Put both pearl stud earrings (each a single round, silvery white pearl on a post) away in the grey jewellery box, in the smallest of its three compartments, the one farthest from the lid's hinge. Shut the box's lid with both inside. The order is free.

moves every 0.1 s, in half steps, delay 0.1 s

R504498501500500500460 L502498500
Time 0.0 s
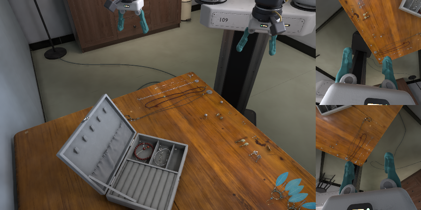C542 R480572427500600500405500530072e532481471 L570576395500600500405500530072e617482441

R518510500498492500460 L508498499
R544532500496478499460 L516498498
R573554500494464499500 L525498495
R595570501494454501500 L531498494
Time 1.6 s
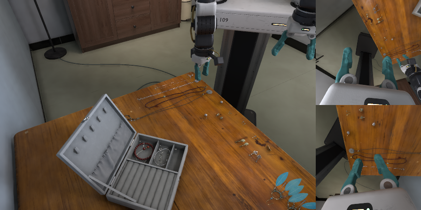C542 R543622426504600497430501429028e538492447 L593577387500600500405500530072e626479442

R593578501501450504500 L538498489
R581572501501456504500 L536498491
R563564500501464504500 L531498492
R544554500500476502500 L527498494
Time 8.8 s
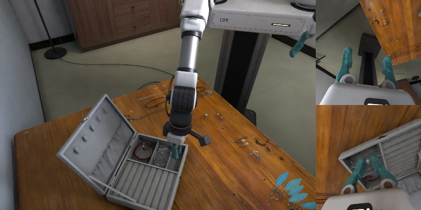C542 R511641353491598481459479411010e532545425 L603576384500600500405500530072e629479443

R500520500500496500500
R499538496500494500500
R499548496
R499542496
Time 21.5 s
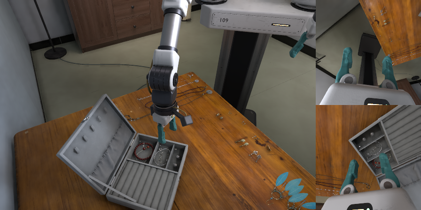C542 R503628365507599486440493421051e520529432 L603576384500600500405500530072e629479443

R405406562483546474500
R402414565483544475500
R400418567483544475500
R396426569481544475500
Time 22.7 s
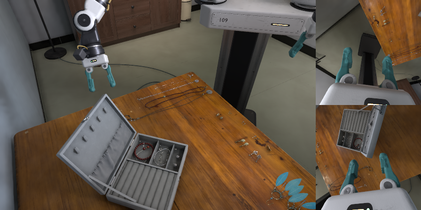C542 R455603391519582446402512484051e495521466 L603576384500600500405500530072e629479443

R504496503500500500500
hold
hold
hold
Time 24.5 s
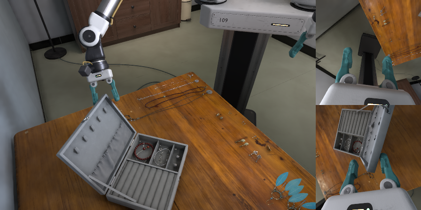C542 R459611384519581445402510482051e494528461 L603576384500600500405500530072e629479443

R585480465488476527500
R598486461484476532500
R606498460481476536500
R606510462481480536500
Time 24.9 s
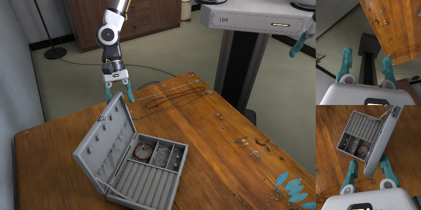C542 R472609377514580441406493468051e497520462 L603576384500600500405500530072e629479443

R604526464481484536500
R600540465481486536500
R591554470481490536500
R582566473481492534500e489574474
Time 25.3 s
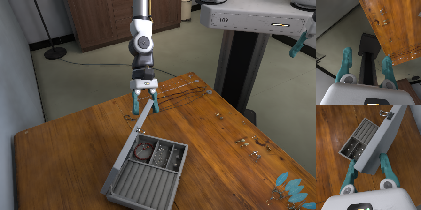C542 R491613370503574433415467460051e497520461 L603576384500600500405500530072e629479443

R569578479484494530500e492592471
R557584484486496526500e495600475
R542582492489498521500
R529574498492500517500
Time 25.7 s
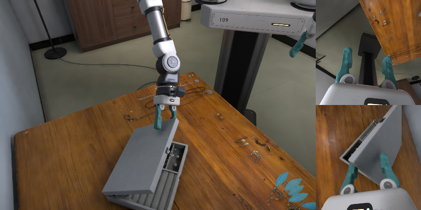C542 R505627365492566425425447460051e496535456 L603576384500600500405500530072e629479443

R517560508494500511500
R512548518497500508500
R509534521
R507524521
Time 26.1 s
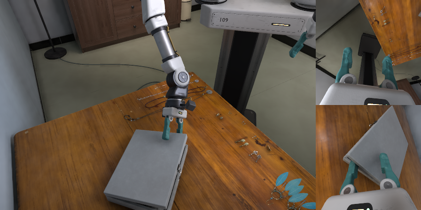C542 R510639366487562423430439462051e496548454 L603576384500600500405500530072e629479443

R506518517502500498500
R506518515503500494500
R505520509503500494500
R503520505503500494500
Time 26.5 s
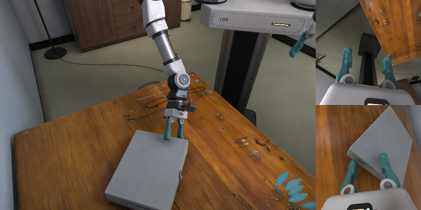C542 R511643369488563423430440462051e496551455 L603576384500600500405500530072e629479443

R502512500
hold
hold
R501470508e490474511
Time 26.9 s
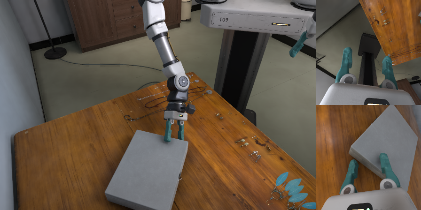C542 R511646369489564424429441461051e496553456 L603576384500600500405500530072e629479443

R504434519500500498521e483444520
R504404529
R507396535
R505406535
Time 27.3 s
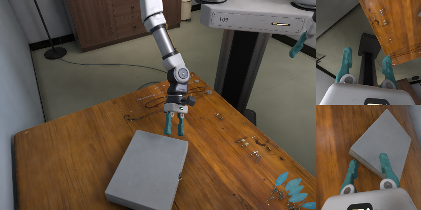C542 R511636372490564424428442461051e494544459 L603576384500600500405500530072e629478443

R506422527
R504452517
hold
hold
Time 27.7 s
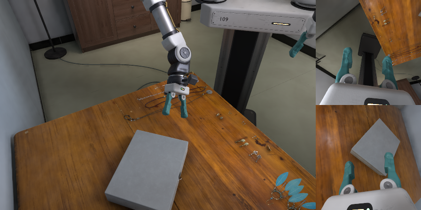C542 R512622377490564424428442461072e493530463 L603576384500600500405500530072e629478443

hold
hold
hold
hold
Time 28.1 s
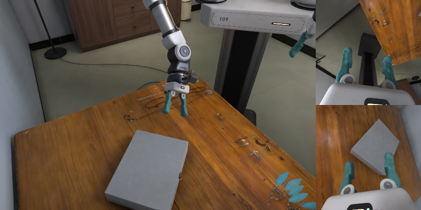C542 R512622377490564424428442461072e493529463 L603576384500600500405500530072e629478443

hold
hold
hold
hold
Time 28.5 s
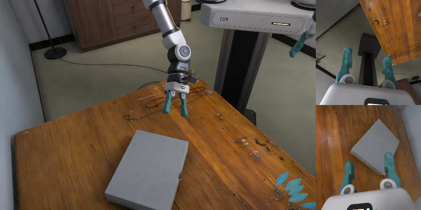C542 R512622377490564424428442461072e493529463 L603576384500600500405500530072e629478443

done
